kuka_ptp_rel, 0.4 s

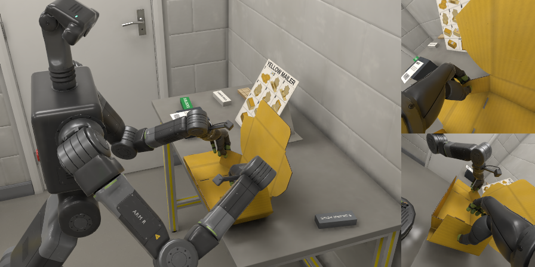R joints 33 35 -23 99 -95 84 129, 434 -148 925, 2 21 -98, 10 97 21, 68, tips 15 5 124, 21 88 126, 4 88 125, -12 89 122, -27 90 109. L joints 26 9 -32 103 -16 -101 80, 502 144 862, 20 -14 -97, -63 -78 -2, 0, tips 15 -47 122, 20 -58 125, 4 -61 125, -12 -56 122, -28 -57 110. Torso joints 327. Base. Camera 20 -1186 1802, 24 82 -51, 95 -30 -3

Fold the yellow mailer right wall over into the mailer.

R: PTP_REL {A1 -0.07, A2 0.11, A3 0.08, A4 0.32, A5 0.06, A6 0.04, A7 0.23}
